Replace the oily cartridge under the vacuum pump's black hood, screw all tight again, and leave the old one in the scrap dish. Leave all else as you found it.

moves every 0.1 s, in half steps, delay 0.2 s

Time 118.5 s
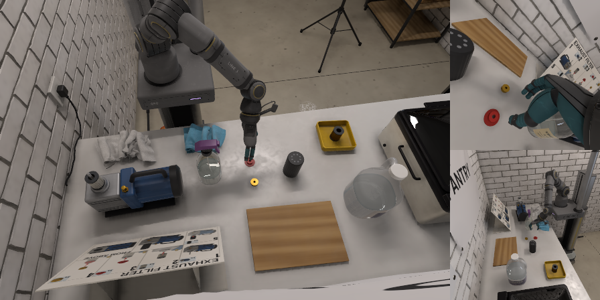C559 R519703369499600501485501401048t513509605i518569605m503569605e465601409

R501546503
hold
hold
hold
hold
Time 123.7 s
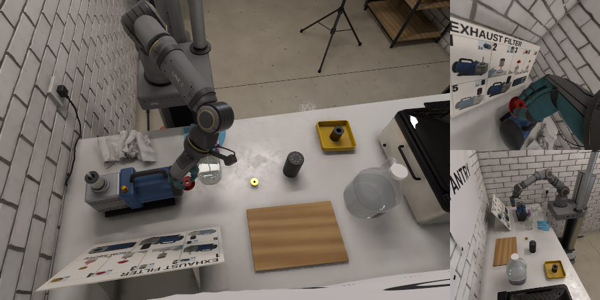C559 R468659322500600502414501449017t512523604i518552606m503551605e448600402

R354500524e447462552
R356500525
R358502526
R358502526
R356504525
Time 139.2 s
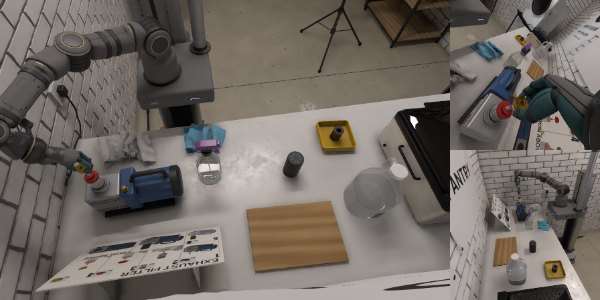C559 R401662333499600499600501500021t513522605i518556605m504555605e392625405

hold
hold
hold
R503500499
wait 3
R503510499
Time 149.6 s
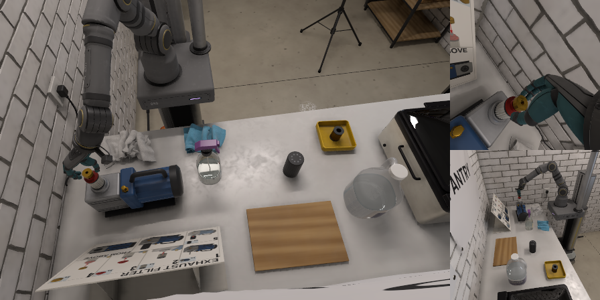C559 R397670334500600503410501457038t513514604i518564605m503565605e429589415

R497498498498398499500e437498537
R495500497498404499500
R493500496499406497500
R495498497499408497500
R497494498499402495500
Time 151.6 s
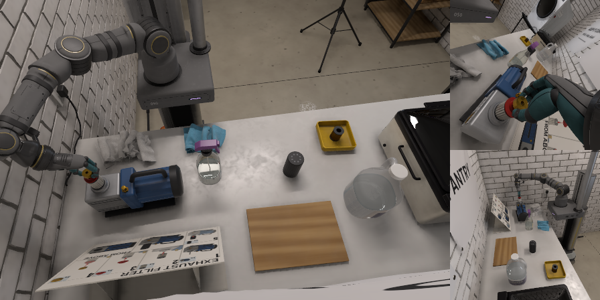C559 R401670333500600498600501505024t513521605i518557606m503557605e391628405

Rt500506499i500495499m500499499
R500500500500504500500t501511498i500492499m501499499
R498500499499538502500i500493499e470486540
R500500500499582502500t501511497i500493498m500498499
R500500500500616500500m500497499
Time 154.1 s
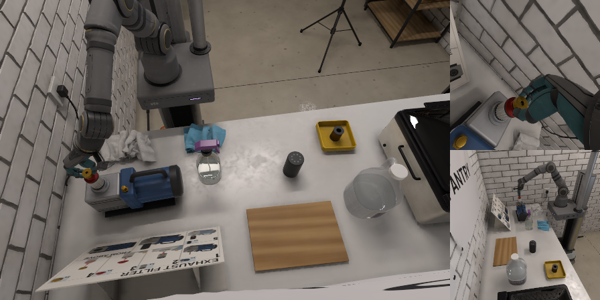C559 R398670335501600501400501494020t512522604i519556605m503555605e431591412

R500500500503628499500t503511497i498491498
R500500500503594499500t501505499i499496499m500498499
R502500501t500499500i501500500m499500500
Ri501501500m500501500
R502502501501500498500t500498500i501502500m500502500
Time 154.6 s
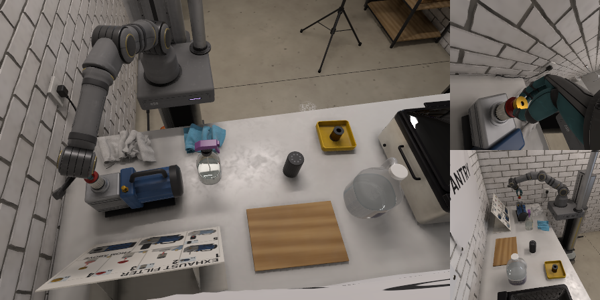C559 R399670336501600500434501575022t512522604i518557605m503555605e430610394

R502502501501464498500t500498500i500502500m500503500
R502502501500422500500t500496500i500504500m500505500
R501500503500390500500t501494500i499506500m500507500e509408572
R501498503500378500500
R500498500500374500500
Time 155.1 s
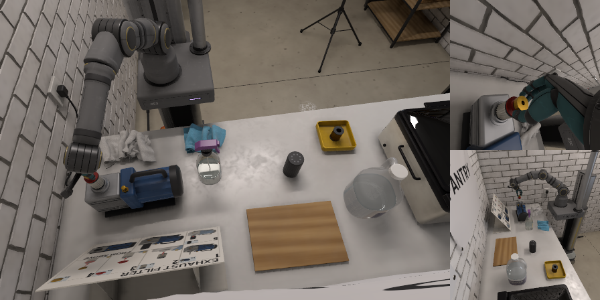C559 R399671335501600500416501555029t512518604i519560606m503560605e431607396

R500498500500374500500
R500496500500376500500
R497496501500378500500
R497496501500382500500m501500500
R497498501499388497500
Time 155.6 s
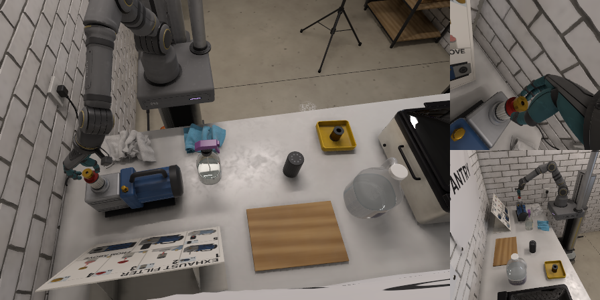C559 R398670334500600502408501460038t513514604i518565605m503564605e430590415

R497498498499396497500
R495498497498402499500e415508534
R495500497498406499500
R495498497499408497500
R498496496499404495500
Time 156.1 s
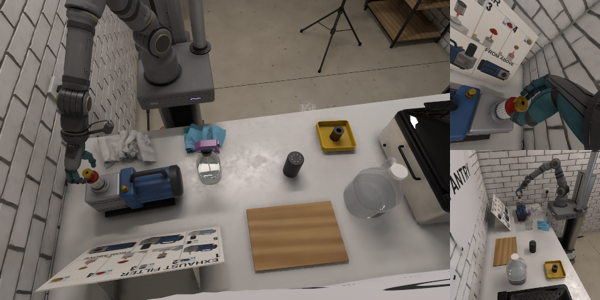C559 R398670333498600503470502405038t513514604i518565605m504564605e421586426

R498496496499398495500
R497496498499390495500
R497498498499382497500
R498500499499378497500
R500502500500376496500
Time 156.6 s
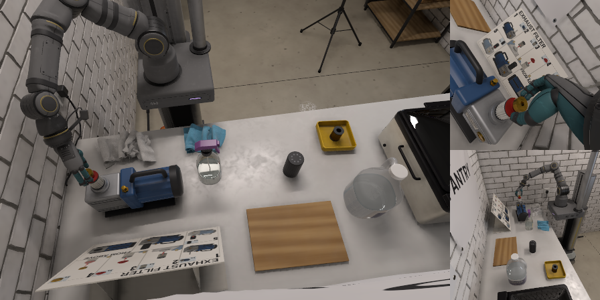C559 R399670332497600501548502412038t513514604i518565605m504564605e393601431

R500502500502376497500
R501502498504376498500i500499500m500499500
R503502499504402498500t500505500i500495500m500495500
R502502501503446499500
R501500503503482499500i500494500m500495500
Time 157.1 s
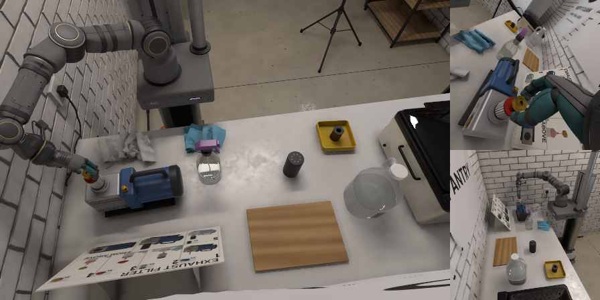C559 R400670332498600498599501490037t513514604i518564605m504564605e387623413

Rt500504500i500494500m500495500
R500500500t500504500i500494500m500495500
Ri500494500m500495500
Rt500499500i500499500m500495500
Rt499500500i499498499m500499500
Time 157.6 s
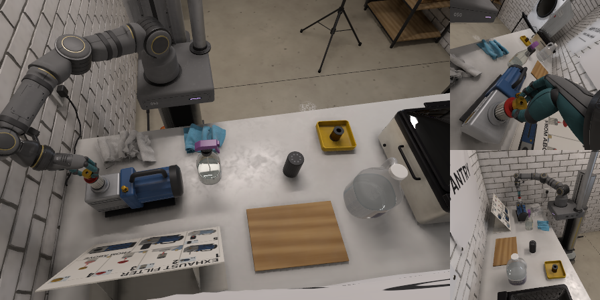C559 R401670333499600499600501505024t513520604i518557606m504556606e392627405

Rt500506499i499494498m500499499
Rt501512497i499491497m500497498
R498500499500530500500t501511498i500492498
R497500501500574500500i500491498e452464579
R496498502500610500500
R498500503500626500500t501511498i499490498
R499500502498630499500t502512497i499489497m500496499
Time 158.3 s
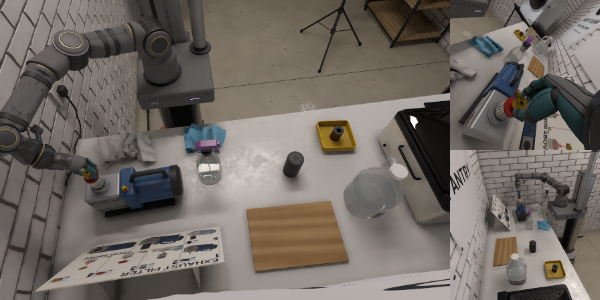C559 R401670332499600499599501487021t513521604i518556605m504554605e389624410

R499500502498630499500t502513497m500495499
R499498502498622499500
R499498502500608500500t503513496
R499498502500592500500
R500498500500580500500
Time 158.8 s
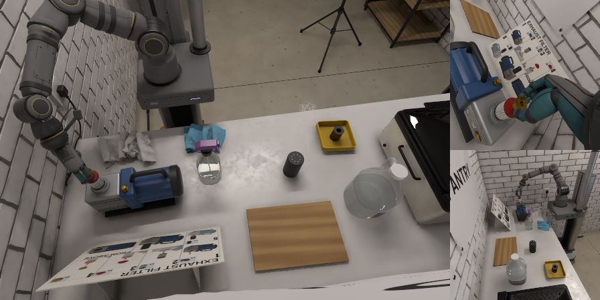C559 R399670332498600501544501410021t512522604i518555606m504554605e391603430

R500498500500572500500
R502498501500568500500
R502498501499566502500
R502498501499568502500
R502498501500574500500e566492478
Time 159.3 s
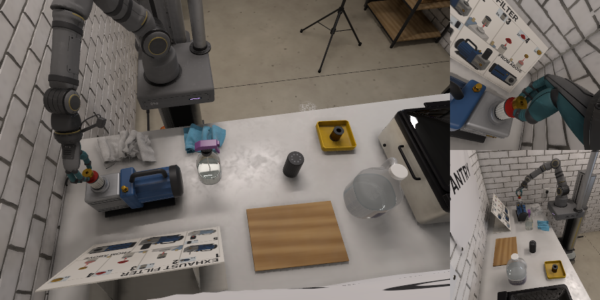C559 R398670333499600502482502402021t512522604i518556606m503554605e414588428

R500498500500582500500
R500498500499596502500
R502498501501610503500
R503498499501622503500
R503500499501628503500
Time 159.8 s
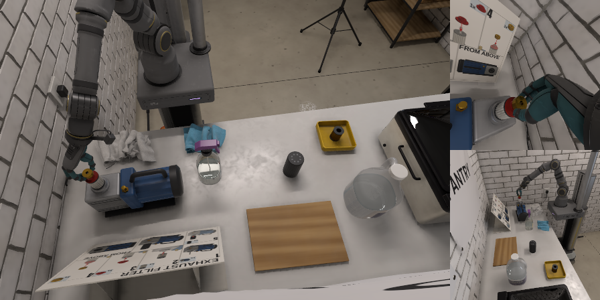C559 R397670334501600502429502430020t512522604i518556606m503554606e428586422

R503500499501630503500e509558413
R503500499501632503500t504513497i499489497
R501500498502632501500
R501500498500632500500m500497498
R501500498500602500500t502506499i499495499m500499499
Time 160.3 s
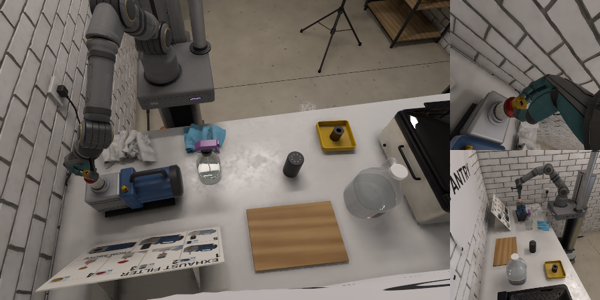C559 R398670336502600501402501520020t512521604i518555606m503554605e432596405

R501500498500558500500t500501500i500501500m500501500
Rt500499500i500501500
Rt500498500i500502500m500502501
R498500499502472501500t501498500i500502500m500502500
R498500499502430501500t501497500i500503500m500504500
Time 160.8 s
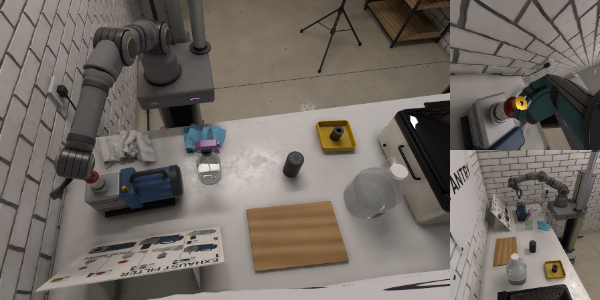C559 R399670336502600500436501576023t511520604i519557606m503555605e430611393

R500500500500394500500t501493500i500508499m500510499e509414568
R502498501500378500500i499506499
R502498501500376500500t500497500m500506500
R500496500500376500500m500501500
R500498500500376500500
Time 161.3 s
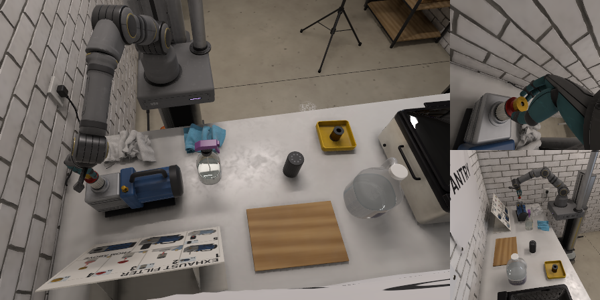C559 R398671335501600501405501532037t512514604i518563605m503563605e432599402

R498498499498376499500
R498498499498380499500
R498498499499386497500
R498498499499394497500
R497498498498402499500
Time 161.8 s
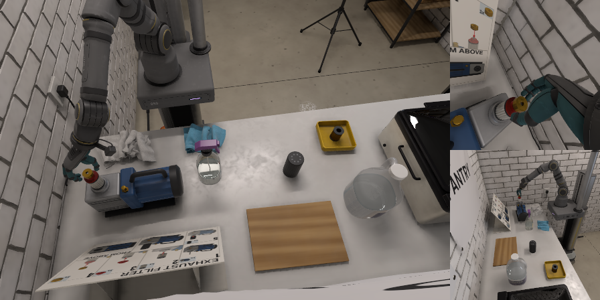C559 R397670334500600502421501439038t512514604i518565605m503565605e429587420

R495498497498408499500e396518532
R497500498498410499500
R497498498499406497500
R497496498498398496500
R496496495499390495500
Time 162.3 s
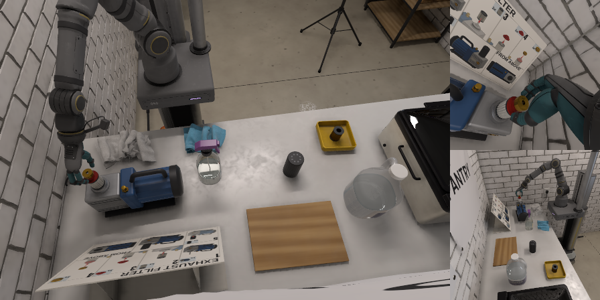C559 R398671333497600503488502401038t512514604i518565605m503565605e412588428

R497496498499384495500
R497498498500378496500
R498500499502376497500
R501502498502376497500
R500502500501376498500
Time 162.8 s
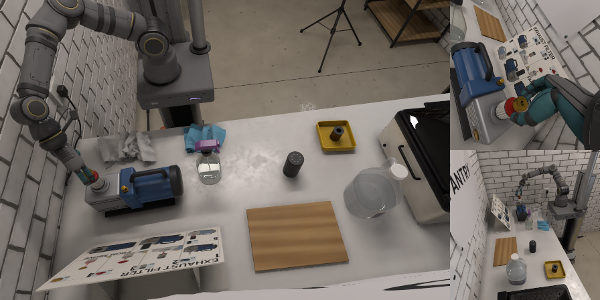C559 R399670332497600499568502427038t512514604i518565605m503564605e387609427

R500502500501396498500t500505500i500496500m500495500
R500500500503436499500
Rt500505500i500496500m500495500
Rt500504500i500496500m500495500
R501500503503502499500t500504500i500496500m500495500
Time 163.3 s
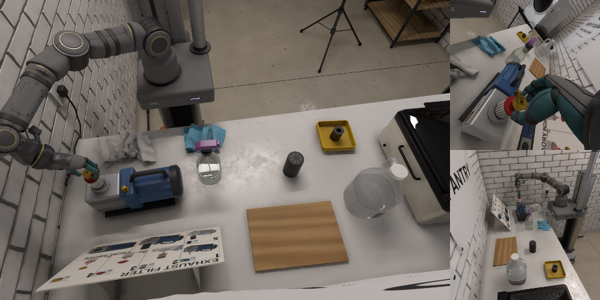C559 R400670333499600497600501502032t512517604i518562605m503561605e391626406

Rt500504500i500496500m500495500
Rt500504500i500501500m500495500
Rt500501500i500499500m501500500
Rt501506498i500496499m500499499
Rt501511497i500493498m500497498
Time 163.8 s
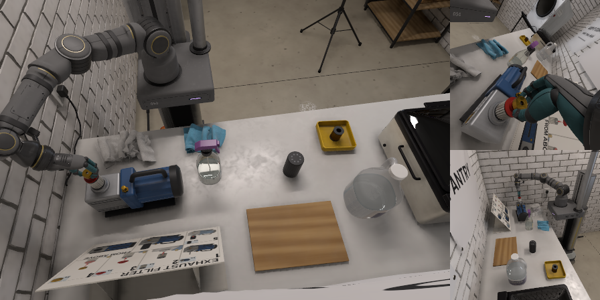C559 R401670333499600499600501504024t512521605i518559605m503556606e392627405

R499500502500520500500t501508498i500495499m500497499
R499500502500560500500t501508498e459470566
R499500502500600500500
R501500503500620500500t501509498i499494499m500496499
R501500503500626500500t501510498i499493499
R500500500498626499500t502511497i499492498m500495498
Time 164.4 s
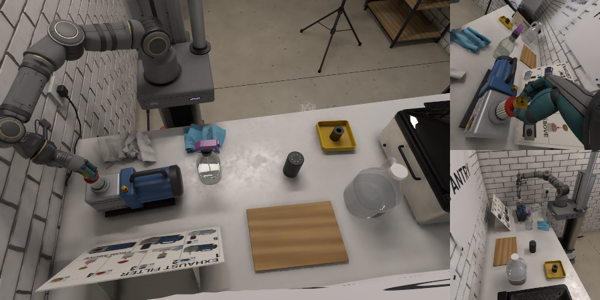C559 R400671332498600499593501464022t512523604i518558605m503556605e387622414

R498500499498620499500t502512497
R500498500498610499500i500493498
R500498500500596500500
R501498498500584500500
R501500498500574500500
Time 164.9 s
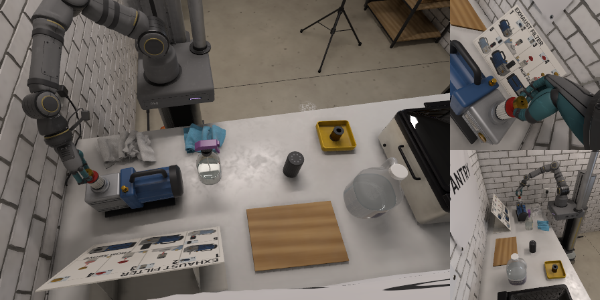C559 R399671332498600501527501404021t512523604i518557605m503555605e394600431

R501500498499568502500
R501500498499564502500
R500498500500564500500
R500498500500568500500
R500500500502576501500e558498476
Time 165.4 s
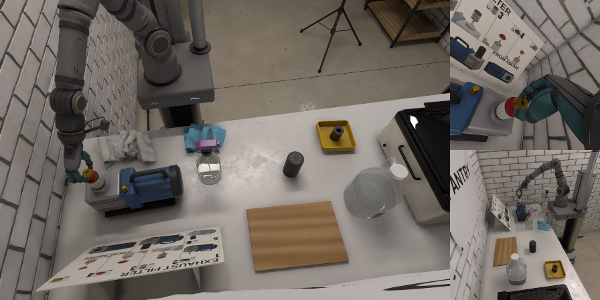C559 R398671333499600501471501404021t512523604i518557605m503555605e417587427

R500500500501586503500
R498500499501600503500
R500500500501612503500
R501500498501620503500
R501500498501624503500
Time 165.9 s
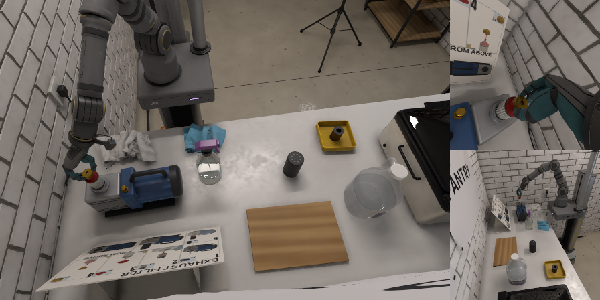C559 R397671334501600501418502442021t512523604i518557605m503555605e429587421

R500502500501626503500
R500502500502626501500
R500502500503626499500
R500502500503606499500t501507498i499496499m500498499
R500502500503564499500t500501500i500499500m500499500
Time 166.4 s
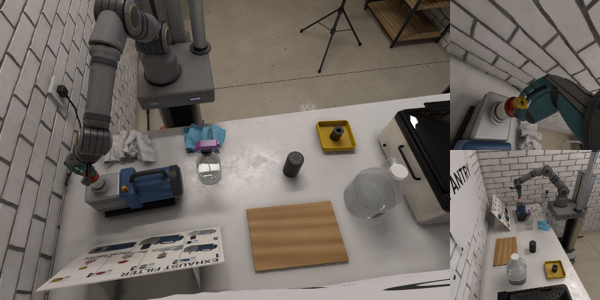C559 R398671336502600500407502535021t512522604i518557605m503555605e434597404

R499500502t500499500i500501500m500501500
Rt501499500i500502500m500502500
R500500500502480501500t501498500i500503500m500503500
R500500500500442500500t501498500i500503500m500503500e502452536
R502500501500408500500t501494500i500506500m500507500
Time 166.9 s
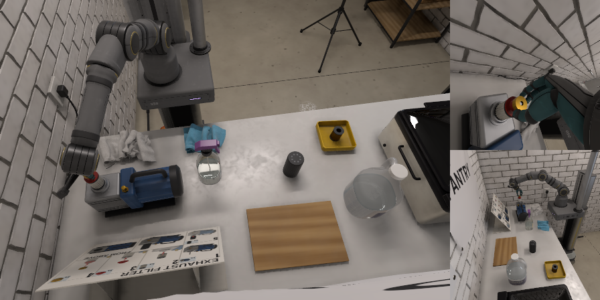C559 R399671336502600500426501567025t512520604i518559605m503556605e432608395

R501498503500390500500i500504500m500507500
R502498501500386500500t500496500
R500498500500384500500m501503500
R498498499500386500500
R498498499500386500500
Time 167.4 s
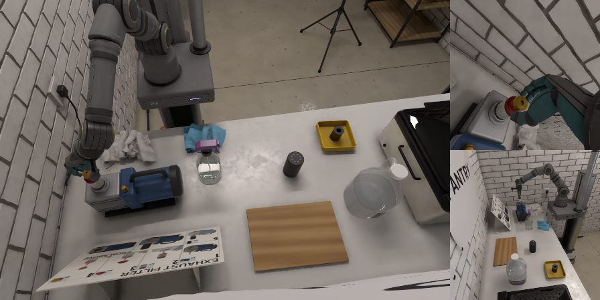C559 R398671335501600502400501500037t513515604i518564605m503564605e433595407

R498496499498388499500
R498498499499392497500
R498498499498398499500
R497498498498404499500
R495498497498408499500e405514533
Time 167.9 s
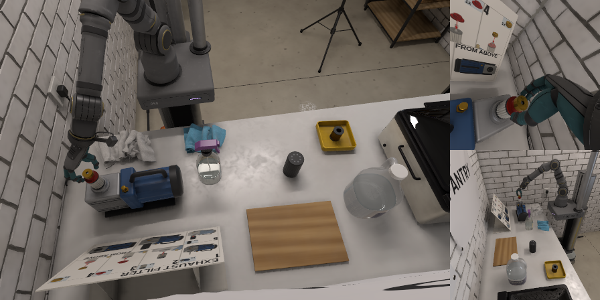C559 R398671334500600503437502422038t513514604i518564605m504565605e429586422

R495498497499410497500
R496496495499410497500
R498496496498404496500
R497496498498398496500
R496498500499392495500e382606496
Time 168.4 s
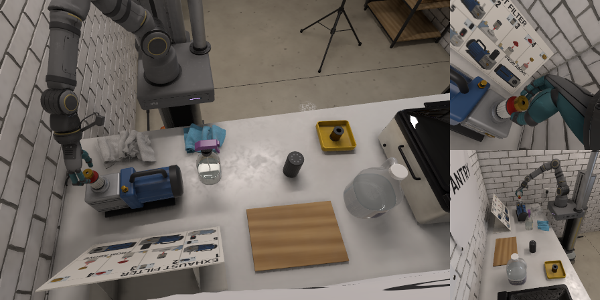C559 R398671333497600502505502400038t513514604i518564605m504565605e409590429

R498498499500388496500
R498500499500386496500
R501502498501386498500
R500502500501386498500
R501502498503398499500t500504500i500497500m500497500
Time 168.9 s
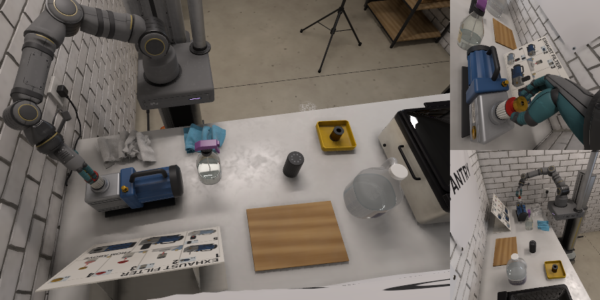C559 R400670333497600499580501440038t513514604i518564605m504565605e387611426

R503500499504434498500t500505500i500496500m500496500
R502500501t500505500i500496500m500496500
Rt500504500i500496500m500496500
R499500502500500500500t500504500i500496500m500496500
Ri500496500m500496500
